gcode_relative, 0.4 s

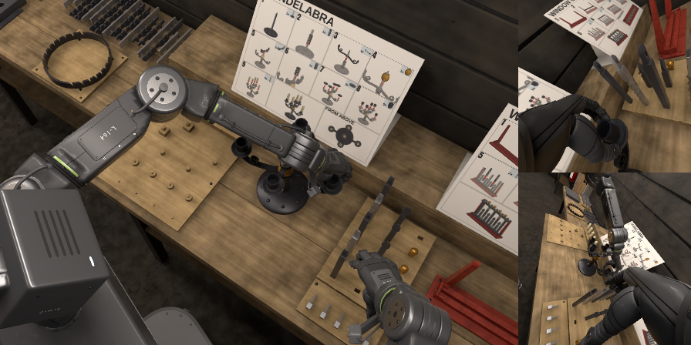R 471 -227 324, 0 0 -100, 44 90 0, 81, tips 13 -10 103, 18 89 104, 3 89 105, -11 90 102, -24 88 86. L 640 21 151, -2 1 -100, -96 28 2, 36, tips 13 -15 105, 20 -64 105, 5 -63 105, -8 -33 53, -17 -32 48. Base. Camera 188 -290 1190, 28 37 -89, 80 -59 1

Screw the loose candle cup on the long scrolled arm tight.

T2 G91 G1 X1.1 Y-0.3 Z0.7 A0.1 B-0.4 C43.3 S26.5
T2 M100 (thumb) 0.0 -4.9 0.0
T2 M100 (index) 0.4 5.8 0.0
T2 M100 (middle) -0.1 4.9 0.0
T2 M100 (ring) -0.5 -0.5 1.8
T2 M100 (little) -0.4 -0.7 1.5
